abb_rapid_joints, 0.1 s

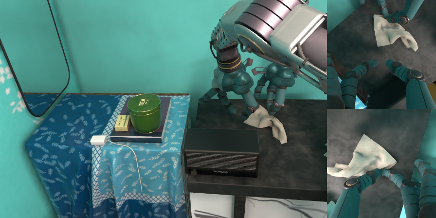R joints 48 35 -33 112 52 27 -38, 240 -737 967, 14 4 -99, 15 -99 -2, 0, tips 0 -15 231, 37 124 232, 0 12 234, -37 125 232. L joints -45 86 26 60 -31 54 37, 388 -598 1043, -17 -18 -97, -79 62 3, 29, tips 0 30 232, 37 -164 207, 0 -27 234, -37 -164 207. Torso joints 305. Camera 445 443 1770, 20 -81 -56, -98 -17 -10
T_ROB_R: MoveAbsJ [47.8,35.1,-33.5,112.0,52.4,26.9,-38.2], vmax, fine, tool0;
T_ROB_R: g_MoveTo 0.0;
T_ROB_R: Set_thumb [0.0,-15.4,231.5];
T_ROB_R: Set_index [36.8,124.3,232.1];
T_ROB_R: Set_middle [0.0,11.9,234.3];
T_ROB_R: Set_ring [-36.8,125.3,231.6];
T_ROB_L: MoveAbsJ [-45.0,85.8,25.7,60.1,-30.8,53.7,36.7], vmax, fine, tool0;
T_ROB_L: g_MoveTo 29.0;
T_ROB_L: Set_thumb [0.0,30.2,232.0];
T_ROB_L: Set_index [36.8,-164.4,206.6];
T_ROB_L: Set_middle [0.0,-27.1,234.3];
T_ROB_L: Set_ring [-36.8,-164.2,206.6];
Set_torso [305.3];

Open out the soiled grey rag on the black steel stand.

T_ROB_R: MoveAbsJ [50.9,34.8,-31.3,111.7,54.3,28.1,-40.7], vmax, fine, tool0;
T_ROB_R: g_MoveTo 0.3;
T_ROB_R: Set_thumb [0.0,0.8,224.6];
T_ROB_R: Set_index [36.9,124.6,231.6];
T_ROB_R: Set_middle [0.0,-12.1,222.6];
T_ROB_R: Set_ring [-36.9,124.6,231.6];
T_ROB_L: MoveAbsJ [-46.0,86.8,25.7,58.9,-30.7,53.7,37.1], vmax, fine, tool0;
T_ROB_L: g_MoveTo 29.7;
T_ROB_L: Set_thumb [0.0,30.7,232.1];
T_ROB_L: Set_index [36.9,-163.8,206.4];
T_ROB_L: Set_middle [0.0,-27.8,234.7];
T_ROB_L: Set_ring [-36.9,-163.8,206.9];
